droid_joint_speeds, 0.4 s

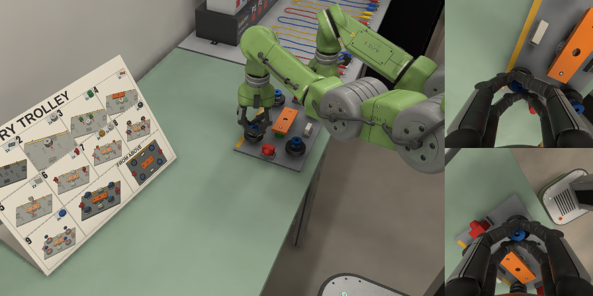R joints 15 -27 51 80 131 132 -30, 402 -284 52, 0 -1 -100, -84 55 0, 0, tips 20 -4 146, 18 7 145, -18 5 146, -18 -6 146. L joints -35 27 27 38 143 112 -159, 525 -109 52, 0 1 -100, -92 -39 0, 0, tips 20 -1 143, 18 -10 148, -18 1 143, -18 8 148. Torso joints 814. Base. Camera 235 685 785, 31 -65 -69, -90 -44 0

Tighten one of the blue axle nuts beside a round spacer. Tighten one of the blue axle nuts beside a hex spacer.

[0.00, -0.01, 0.00, 0.01, 0.00, 0.00, 0.00, 1.00, 0.000, 0.000, 0.000, 0.000, 0.000, 0.000, 0.000, 0.000, 0.000, 0.000, 0.000, 0.000, 0.00, -0.03, -0.02, 0.08, -0.01, 0.04, 0.50, 0.83, 0.000, 0.057, 0.014, 0.000, -0.062, 0.020, 0.000, -0.072, 0.019, 0.000, 0.066, 0.017, 0.000, 0.000, 0.000, 0.000]
